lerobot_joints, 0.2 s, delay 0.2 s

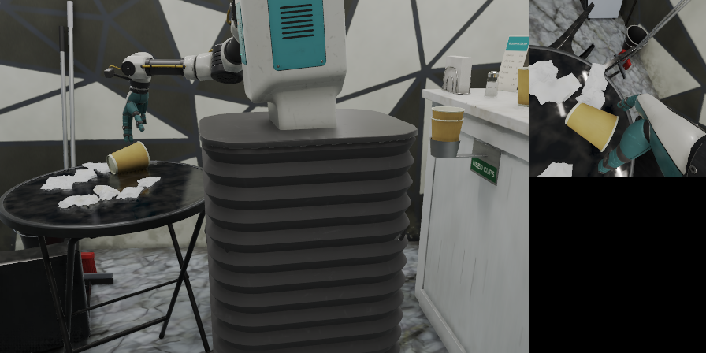R joints 14 66 71 61 -78 44, 384 -654 814, -13 43 -90, 48 -76 -43, 96, tips 15 -12 123, 23 106 124, 6 107 125, -10 40 67, -21 39 60. Torso joints 283. Base. Camera 175 904 1119, -13 -95 -29, -99 14 -1
{"j1.pos": 13.6, "j2.pos": 66.0, "j3.pos": 70.7, "j4.pos": 60.9, "j5.pos": -78.1, "j6.pos": 44.3, "grip.pos": 100, "thumb_x.pos": 14.7, "thumb_y.pos": -12.0, "thumb_z.pos": 123.0, "index_x.pos": 23.4, "index_y.pos": 105.7, "index_z.pos": 124.2, "middle_x.pos": 5.8, "middle_y.pos": 106.7, "middle_z.pos": 124.9, "ring_x.pos": -10.2, "ring_y.pos": 39.9, "ring_z.pos": 66.6, "little_x.pos": -21.5, "little_y.pos": 38.9, "little_z.pos": 59.7, "t1.pos": 282.9, "forward.pos": 0.0, "left.pos": 0.0, "turn_left.pos": 0.0}

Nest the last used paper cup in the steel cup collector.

{"j1.pos": 11.2, "j2.pos": 67.6, "j3.pos": 71.6, "j4.pos": 63.4, "j5.pos": -77.7, "j6.pos": 47.9, "grip.pos": 100, "thumb_x.pos": 14.7, "thumb_y.pos": -12.1, "thumb_z.pos": 123.0, "index_x.pos": 23.5, "index_y.pos": 105.7, "index_z.pos": 124.2, "middle_x.pos": 6.1, "middle_y.pos": 107.2, "middle_z.pos": 125.4, "ring_x.pos": -10.3, "ring_y.pos": 40.2, "ring_z.pos": 67.0, "little_x.pos": -21.0, "little_y.pos": 38.8, "little_z.pos": 60.2, "t1.pos": 282.9, "forward.pos": 0.1, "left.pos": -0.1, "turn_left.pos": 0.0}
